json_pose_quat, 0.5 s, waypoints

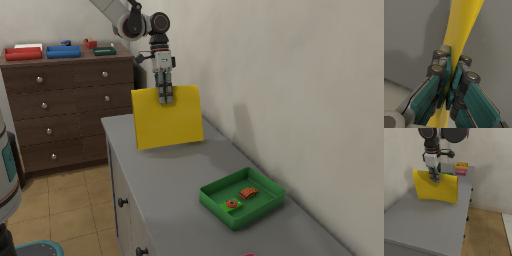R 659 -40 172, 0 -33 -94, 3 94 -33, 2. Camera 314 -1028 580, 37 81 -45, 92 -40 4
{"arm": {"position": [0.659, -0.040, 0.172], "rotation": [0.001, 0.014, 0.986, -0.168], "gripper": 0.002}}

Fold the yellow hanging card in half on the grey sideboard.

{"arm": {"position": [0.660, -0.043, 0.115], "rotation": [-0.002, 0.012, 0.914, -0.407], "gripper": 0.005}}
